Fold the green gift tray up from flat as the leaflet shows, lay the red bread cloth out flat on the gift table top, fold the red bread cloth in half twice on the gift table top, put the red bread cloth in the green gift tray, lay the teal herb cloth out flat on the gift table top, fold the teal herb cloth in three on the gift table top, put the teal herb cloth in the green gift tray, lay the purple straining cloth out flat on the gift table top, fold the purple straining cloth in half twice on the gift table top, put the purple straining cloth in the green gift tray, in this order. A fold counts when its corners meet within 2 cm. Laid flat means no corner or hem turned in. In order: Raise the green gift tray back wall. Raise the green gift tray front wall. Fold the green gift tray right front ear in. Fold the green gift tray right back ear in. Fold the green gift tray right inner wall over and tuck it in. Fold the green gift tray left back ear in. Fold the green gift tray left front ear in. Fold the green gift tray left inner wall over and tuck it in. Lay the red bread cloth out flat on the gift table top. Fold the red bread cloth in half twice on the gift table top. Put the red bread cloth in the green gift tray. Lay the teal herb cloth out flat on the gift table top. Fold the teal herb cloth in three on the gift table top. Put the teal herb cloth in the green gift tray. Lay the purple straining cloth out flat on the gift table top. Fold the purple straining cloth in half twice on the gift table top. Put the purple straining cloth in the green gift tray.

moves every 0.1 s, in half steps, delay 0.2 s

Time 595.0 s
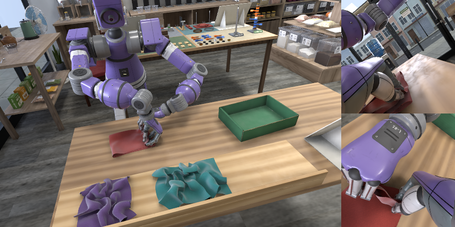C535 R462658430450586488584551519000t515537626i521551626m503552627r487547622e399591454 L454657454450586489584551519000t514462625i520449626m504453626r487453622e529624527

R503498501507500475500t500504498i499501499m500501498r500505500 L507498500506500474500t501497499i501499500m500496500r500495500
R503498501506500474500t500499498i500508499m500506498r500508500e457510493 L510498501507500473500t501503499i500492500m500490500r500492500
R503498501506500474500t500503499i500506500m500502500r500503500 L508496502507500475500t501501499i500496499m500495500r500497500
R503496501505500481500t500497499i500512497m500507500r500507500 L507496500505500481500t501507500i499492499m500492500r500493500e506476483
R505498501505500485500t500498500i500504500m500502501r500503500 L507496500503500485500t500502500i500498500m500498500r500497500
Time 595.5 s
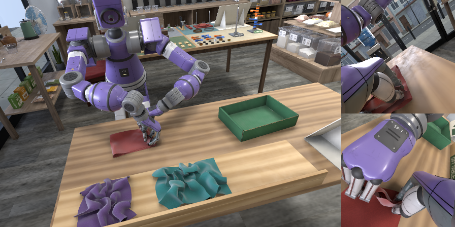C535 R463657430470595493593531521002t515537625i521552626m504555625r487553622e388594452 L457657454470595493593530521000t515461625i521446626m504447625r487447622e531618522

R508498502504500486500t500492500i500507500m500507500r500508500 L508498502502500487500t500507500i500494500m500494500r500492500
R508500502502502487500t500495500i500502501m500503500r500504500 L509498504503500489500t500503500i500498500m500497500r500496500
R507496500502500487500t500491500i500507500m500508500r500509500 L508496502502500487500t500508500i500493500m500492500r500492500
R507494500503500489500t500488500i500511500m500511500r500511500 L508494502503500489500t500512500i500489500m500489500r500489500
R505482501t500485500i500514500m500515500r500515500 L505482501t500516500i500485500m500485500r501488500
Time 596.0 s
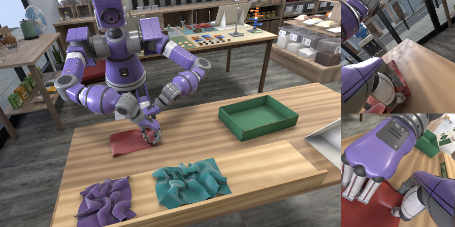C535 R465657431484599496596516522016t515532624i521563625m504562625r487562622e383597452 L459657455484599497596516522015t515468624i521438625m504438625r487438622e533613519

R504468500 L508468502i500488500r500489500
R504460500499500503500 L508462502r500493500
R504462500i500502500 L505460501499500503500i500498500
R503462498499500503500 L506460503500500504500
R502464499499500503500 L508462502500500504500
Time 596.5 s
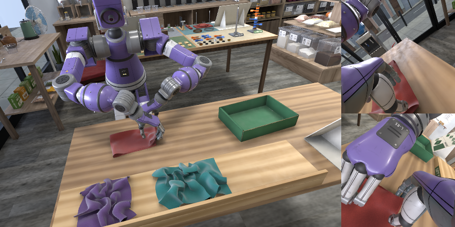C535 R467651431489599497597512522047t515516624i521577625m504578625r487578622e382595452 L462651455489599498597511522047t515484624i521422625m504422625r487423622e534610518

R502474499 L505476501
R502492499501500502500 L501492502
hold
hold
R469496495499512498500 L496502493499498498500t500502500i500497500m500497500r500497500
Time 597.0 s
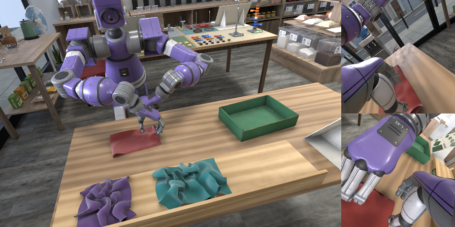C535 R468643431487599497597514522048t515515624i521578625m504578625r487579622e383591451 L463643456486599497596514522048t515485624i521422625m504422625r487421622e535607519

R441492490499526494500e421492495 L493502488501494497500
R428490486500532491500 L489500485501492497500t500507500i500493500m500493500r500493500
R428490486500532493500 L492500486501490497500t500502500i500498500m500498500r500498500
R431490489500530496500 L492500486501490497500t500507500i500494500m500494500r500494500
R431490489500530496500 L492500486501492497500t500502500i500498500m500499500r500499500
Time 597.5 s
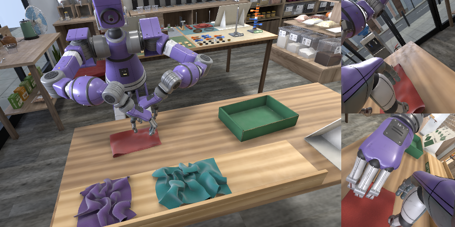C535 R458642429490599498599510507048t515515624i521578625m504579625r487579622e370590450 L462644454488599497596512526054t515488624i521418625m504418625r487418622e535608517

R431490489500530493500 L492500486500492496500t500507500i500493500m500493500r500493500
R431492489500530493500 L492500486500492496500t500502500i500499500m500498500r500498500
R431490489499530494500e429488525 L490498487501492497500t500507500i500494500m500493500r500493500
R431490489500530496500 L490500487502492496500t500502500i500498500m500498500r500498500
R429490488500532496500 L492502486502490496500t500507500i500493500m500493500r500493500
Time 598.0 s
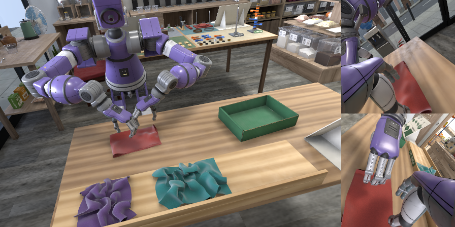C535 R439639426496600500598504478048t515515624i521578625m504579625r487579622e348590455 L460644450491600497594509534068t515495624i521411625m504411625r487411622e533608514

R431492489499532494500 L490504487501490497500t500508500i500492500m500492500r500492500
R438496496496532493500 L488506486501490497500
R445498504496532493500 L488508486501490497500e491496484
R450500510494532494500 L486508487501490497500
R450500510494532494500 L485508486501490497500
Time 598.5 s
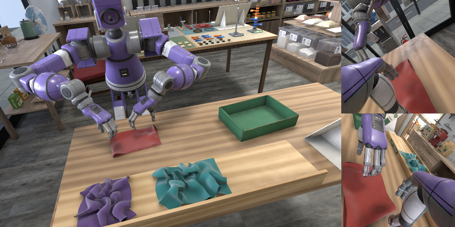C535 R421637423501600498587498451048t515515624i521578625m504579625r487579622e331588464 L457644446494600498591506542088t515504624i521402625m504402625r487401622e530609510

R452502509494532494500 L486508487501490497500
R451502507494532494500 L488508486502490496500
R449502508494532494500 L488508486502490496500
R448502509493532492500 L487508485501490497500
R450502510493532492500 L485508486501490497500
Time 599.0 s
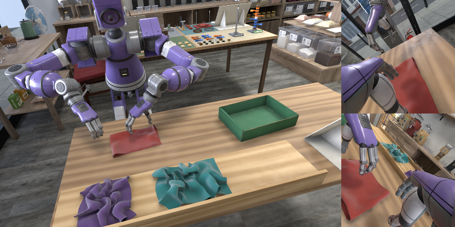C535 R408637425506599492568490428048t515515624i521578625m504579625r487579622e319588475 L453647443497600499586503550090t515505624i521401625m504401625r487400622e527609506

R455500510494530494500 L486508487501492497500
R472500504496518498500 L491504492499494498500
R489500501
L502500499500500500500
hold
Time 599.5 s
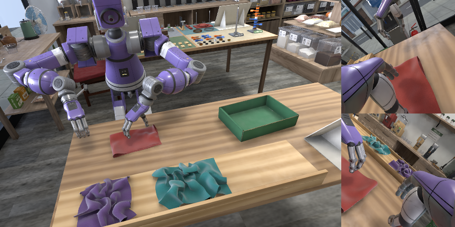C535 R397637427509598484547482413048t515515624i521578625m504579625r487579622e311588484 L450648439500600500582500557090t515505624i521401625m504401625r487400622e524610502

L500500500
hold
R501500497
R501500495 L502500496 B498500500
R500500493 L502500492 B496500500
R502500492 L501500490 B495500500
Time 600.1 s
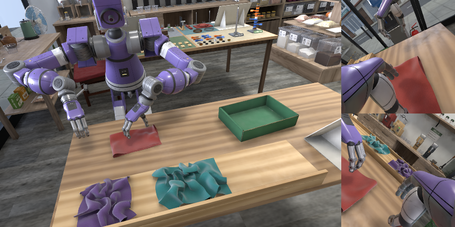C535 R396637427508598484547482413048t515515624i521578625m504579625r487579622e311588484 L450648439500600500582500557090t515505624i521401625m504401625r487400622e524610502

R503500489 L501500490 B494500500
R504500486 L504500486 B493500500
R504500484e507494489 L503500482 B491500500
R505498481 L505500481 B490500500
R504498479 L504500479 B489500500
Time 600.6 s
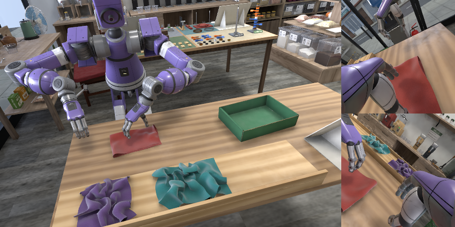C535 R396637427508598485547483413048t515515624i521578625m504579625r487579622e311588486 L450649439500600500582500557090t515505624i521401625m504401625r487400622e522610504

R505500476500502500500 L505500476 B488500500
R506500474 L506500474 B487499500
R506500474 L506500474 B487499500
R505500472 L505498472 B486500500
R506500471 L506498471 B485500500
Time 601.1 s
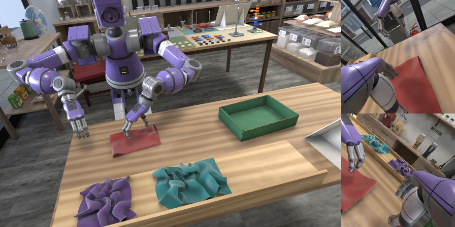C535 R396637427508598485546483413048t515515624i521578625m504579625r487579622e313588488 L450649439500600500582500557090t515505624i521401625m504401625r487400622e518609507

R508500470 L510500469 B484500500
R505498469 L507500468 B484500500
R506500467 L506500467 B483500500
R509500467 L507500468 B483500501
R509498467 L509500467 B483500501
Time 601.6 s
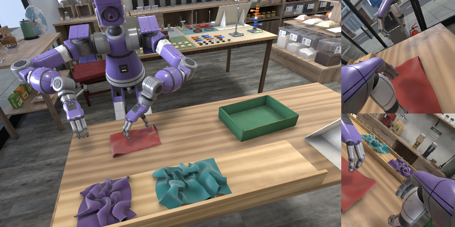C535 R396637427508599485546483413048t515515624i521578625m504579625r487579622e315589492 L450649439500600501582500557090t515505624i521401625m504401625r487400622e513608511

R507498468 L507500468 B483500500
R506500467 L506500467 B483500500
R506500467 L506500467 B483500500
R507500468 L509500467 B484500500
R507500468e517494486 L507500468 B484500500
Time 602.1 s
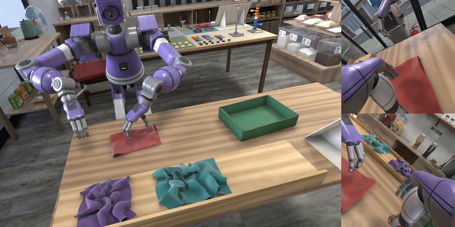C535 R396637427508599485546483413048t515515624i521578625m504579625r487579622e317590496 L450649439500600501582500557090t515505624i521401625m504401625r487400622e506607515

R507500468 L507500468 B485500500
R505500472 L505498472 B486500500
R506502474 L505500472 B486500500
R506500474 L506500474 B487500500
R505500476 L505500476 B487500500
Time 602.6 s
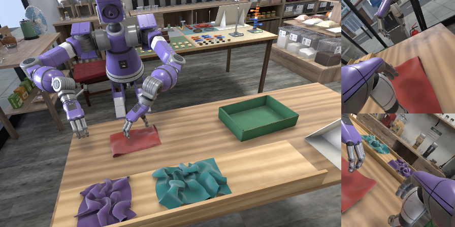C535 R396637427508598485546483413048t515515624i521578625m504579625r487579622e321590500 L450648439499600501582500557090t515505624i521401625m504401625r487400622e498604519

R504500479 L506500478 B489500500
R505500481 L505500481 B490500500
R505500481 L503502482 B491500500
R503500485 L504500486 B492500500
R503500489 L502498487 B494500500
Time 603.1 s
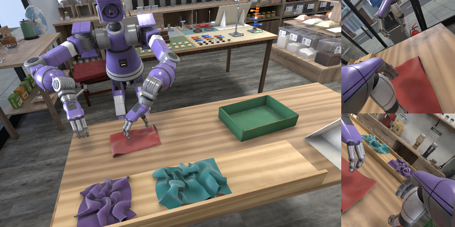C535 R396637427508598485546483413048t515515624i521578625m504579625r487579622e323590503 L450648439499600500582500557090t515505624i521401625m504401625r487400622e490602521

R501500490 L503500489 B495500500
R500500493 L502502492 B496500500
R500500496
hold
R502500499
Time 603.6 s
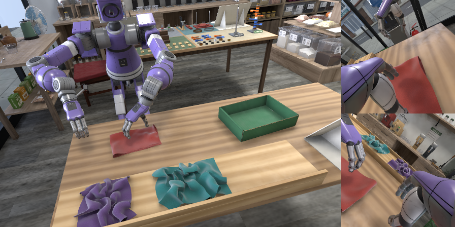C535 R396637427508598485546483413048t515515624i521578625m504579625r487579622e325590505 L450649439500600500582500557090t515505624i521401625m504401625r487400622e486600522

hold
L500500500
hold
hold
hold
Re499508498 L497516499e503516501
